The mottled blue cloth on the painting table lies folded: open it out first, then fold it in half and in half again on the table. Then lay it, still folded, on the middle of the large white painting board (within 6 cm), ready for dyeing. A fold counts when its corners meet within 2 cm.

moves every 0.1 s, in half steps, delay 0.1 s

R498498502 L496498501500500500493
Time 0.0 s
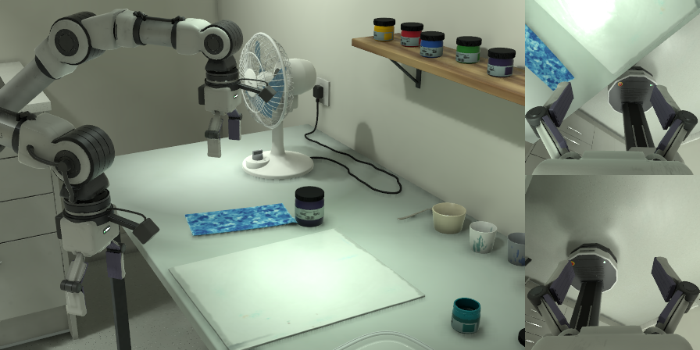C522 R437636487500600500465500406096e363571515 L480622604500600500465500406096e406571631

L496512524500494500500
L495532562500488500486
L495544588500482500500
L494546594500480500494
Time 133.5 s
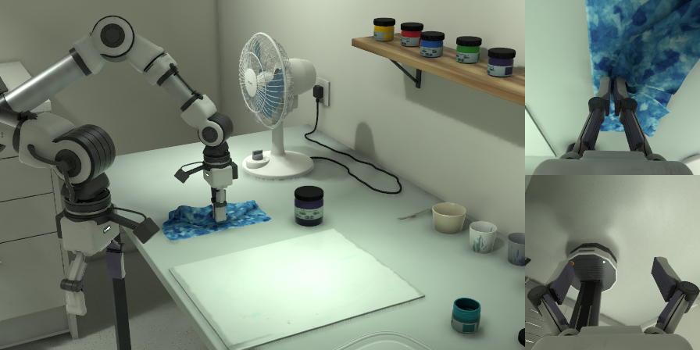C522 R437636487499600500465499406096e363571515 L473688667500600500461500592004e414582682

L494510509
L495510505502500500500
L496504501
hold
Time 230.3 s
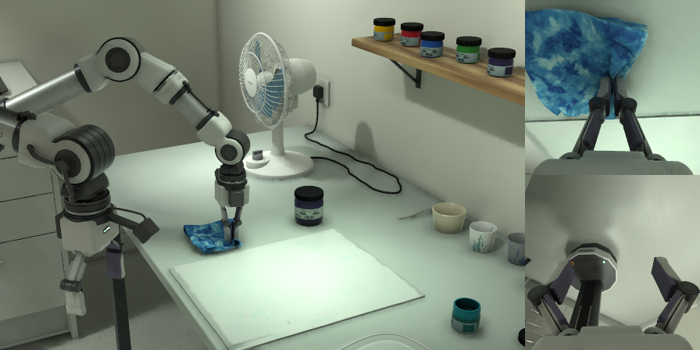C522 R437636487500600500465499406096e363571515 L480692646495600499596505528004e422588660

hold
hold
hold
L494480501
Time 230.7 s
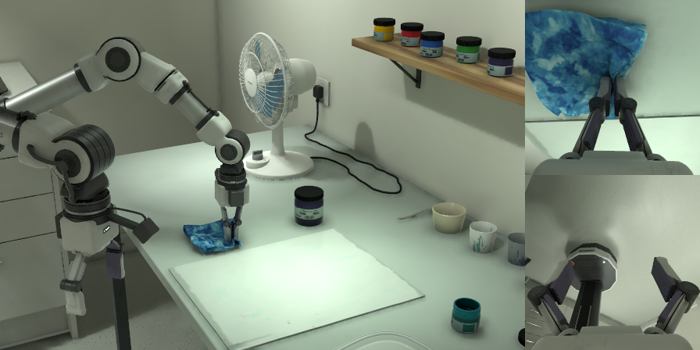C522 R437636487500600500465499406096e363571515 L480692647495600499596505528004e422588660

L492456499
L492440497
L490436496500500498500
L492436497500510498500
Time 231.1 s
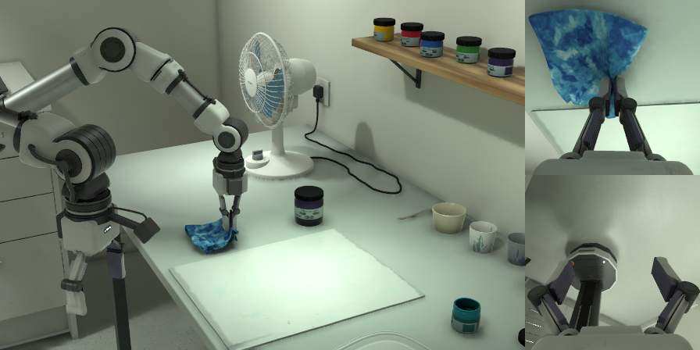C522 R437636487499600500465499406096e363571515 L479683646496600499596504528003e419583661

L497438495500520498500
L501440496500528498500
L503440496501532496500
L503442496501534496500
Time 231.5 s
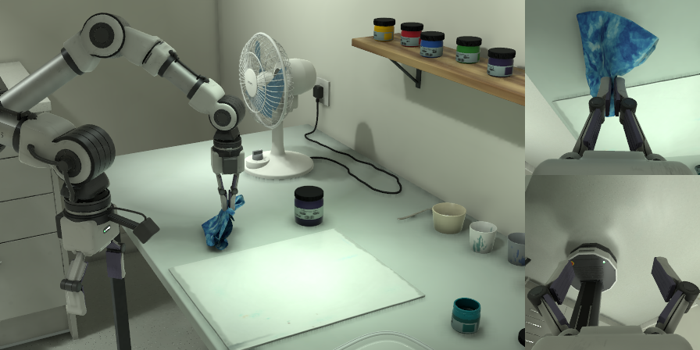C522 R437636487499600500465499406096e363571515 L479670646498600500599502513003e414576662

L502446498501534496500
L502458498497534493500
L504474499494532491500
L506486499492532488500
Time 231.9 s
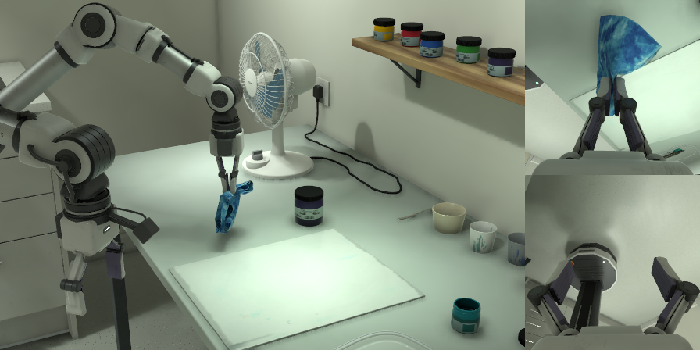C522 R437636487499600500465499406096e363571515 L480660645502600498599498487003e410571663

L506492501492530486500
L506496501490530486500
L506498501490530486500
L504498499490530486500
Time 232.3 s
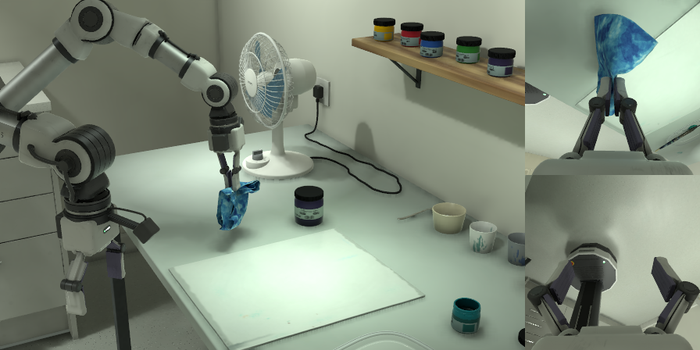C522 R437636487499600500465499406096e363571515 L482659645510599490593487466003e408569668

L504496499490530486500
L506496501490532486500
L506498501490532486500
L506498501490530486500
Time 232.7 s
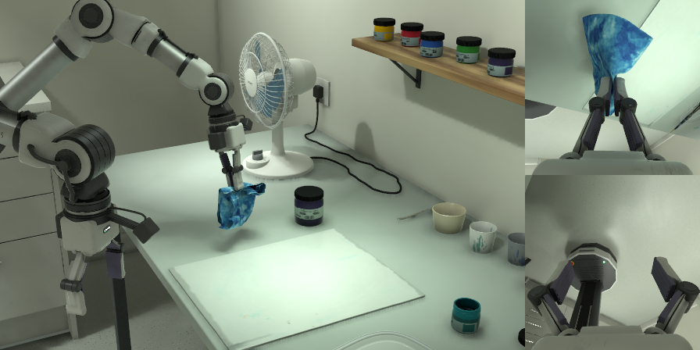C522 R437636487499600500465499406096e363571515 L484659646517597480581475447003e407569673

L504496499490530486500
L504496499490530486500
L506496501488530486500
L506498501488530486500
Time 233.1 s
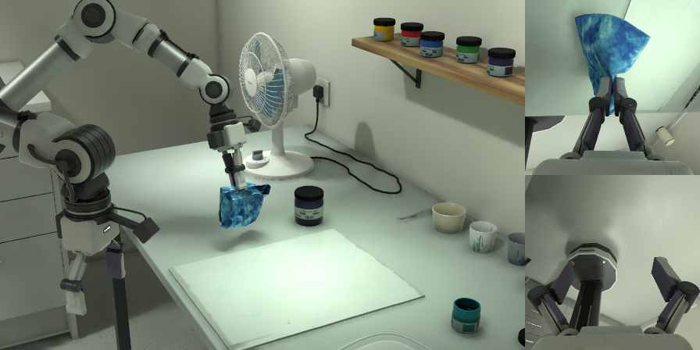C522 R437636487499600500465499406096e363571515 L486659645521593469564463433003e406570679

L504498501490532486500
L504496499490530486500
L504496499490528486500
L500498500495518491500
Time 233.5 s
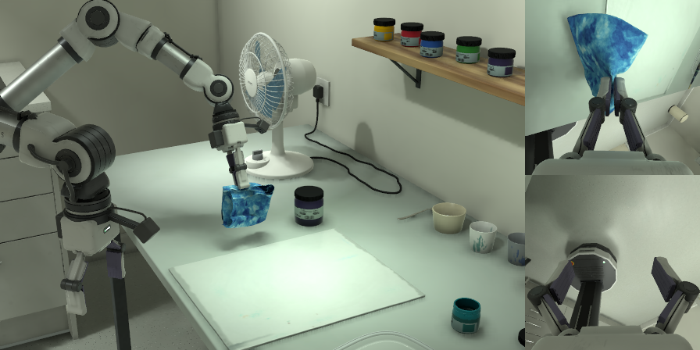C522 R437636487499600500465499406096e363571515 L487659646522588457543452424003e407573684

L498498500
hold
hold
hold
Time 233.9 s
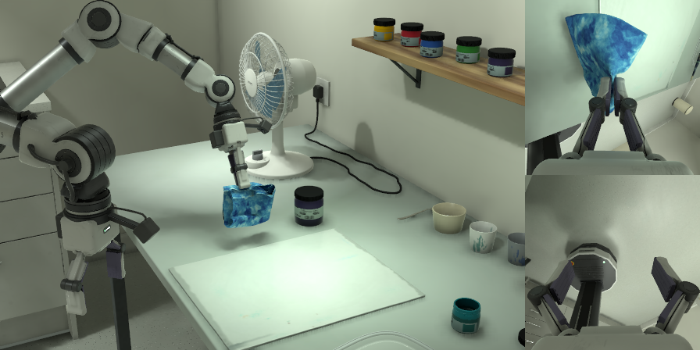C522 R437636487499600500465499406096e363571515 L488659646522587455538450422003e407574685

hold
L496498499
hold
hold
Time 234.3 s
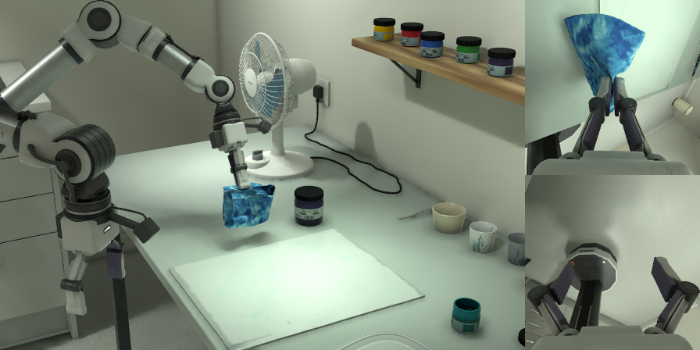C522 R437636487499600500465499406096e363571515 L488659646522587455538450422003e407574685

hold
hold
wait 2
L496498499
hold
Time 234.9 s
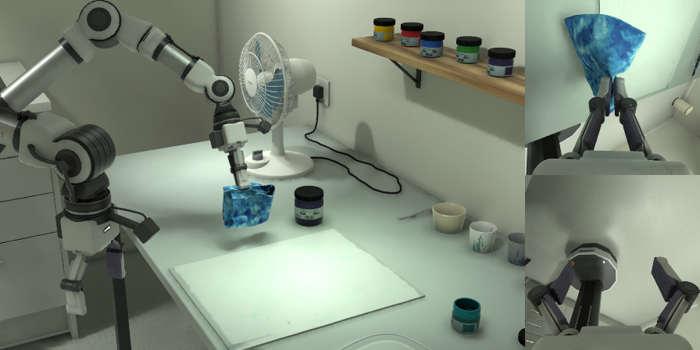C522 R437636487499600500465499406096e363571515 L488659646522587455538450422003e407574685

hold
hold
hold
hold
L498500498487500494500
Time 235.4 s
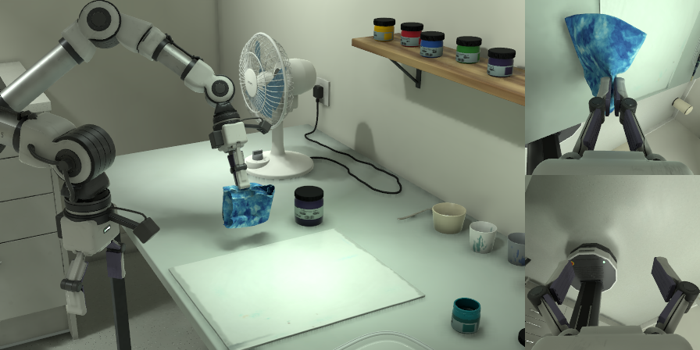C522 R437636487499600500465499406096e363571515 L487659646522587455538450422003e407574685

L499504494476502488500
L499506496470502485500
L499504494470500487500
L499504494470500487500
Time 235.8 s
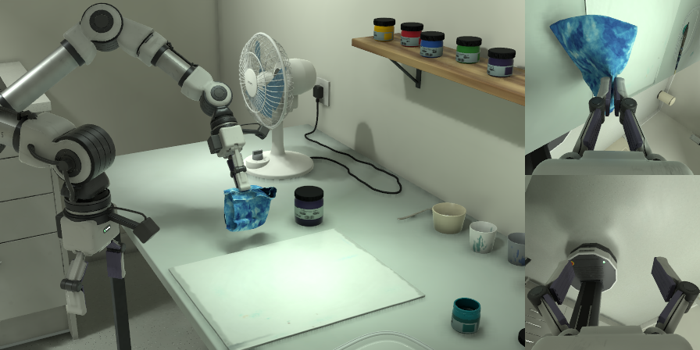C522 R437636487499600500465499406096e363571515 L488660645528576441533435432003e407577692

L499504494470500485500
L499504494470500485500
L501504496472500487500
L500502498481500491500
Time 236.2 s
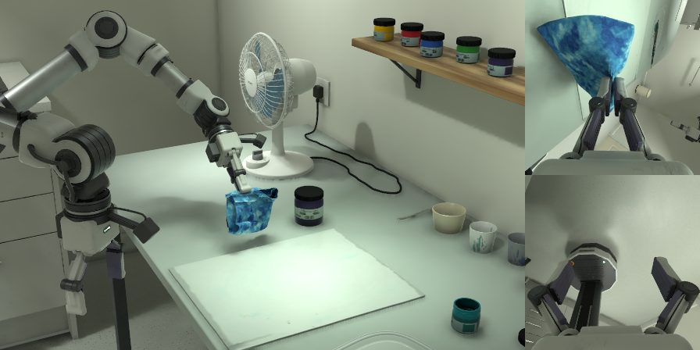C522 R437636487499600500465499406096e363571515 L488662643535558427525419447003e407583699

hold
hold
hold
hold
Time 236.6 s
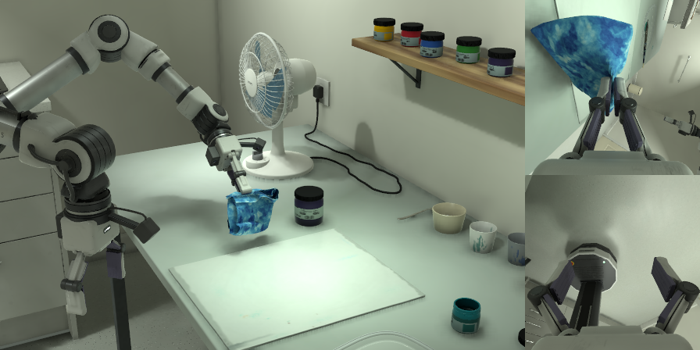C522 R437636487499600500465499406096e363571515 L489662643536553424523415452003e407585701

L494496499500502500500
L477496494500514498500
L459496489502526498500
L451496489506534499500
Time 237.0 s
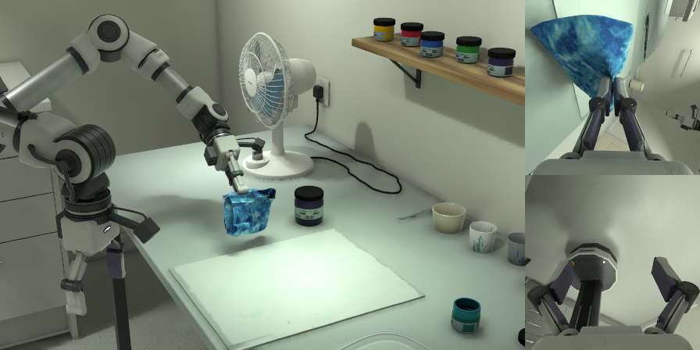C522 R437636487499600500465499406096e363571515 L486662643532553421519415450003e407585701

L451496489506534499500
L451496489506534499500
L449498489504536499500
L449496489505536497500
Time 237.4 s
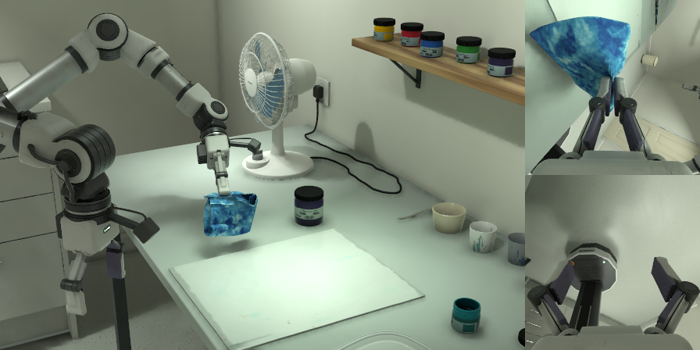C522 R437636487499600500465499406096e363571515 L476662640513556418505417444003e407585701

L451496489507536497500
L449496489506536499500
L449498489506534499500
L449498489506534499500
